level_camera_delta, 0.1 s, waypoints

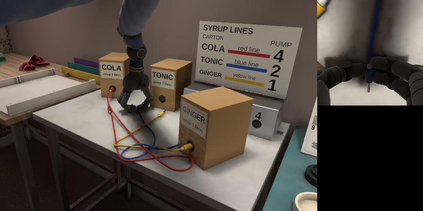R -92 443 966, -4 99 10, -92 0 -39, 7, tips 0 -17 158, 15 9 159, -15 15 159. Base. Camera 1295, 1 40 92, 100 -2 0

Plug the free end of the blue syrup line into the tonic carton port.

R500479500500499500493t500508496i500493497m500493497 B500500500
